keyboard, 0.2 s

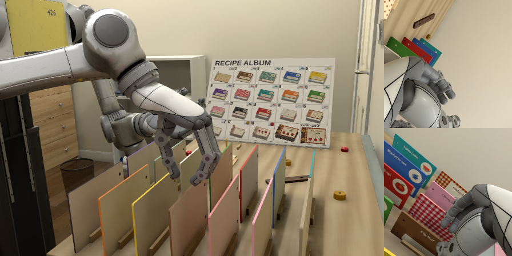R -16 206 524, 0 100 0, 96 0 -28, 24, tips 15 31 134, 25 71 135, 6 71 135, -11 71 131. L -7 139 806, 42 -75 -51, -77 -59 24, 27, tips 15 -29 134, 25 -72 135, 6 -72 135, -11 -74 131. Base. Camera 1198, -1 25 97, 100 4 0

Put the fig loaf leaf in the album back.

L> d4 r9 w38 k2 q4 j2
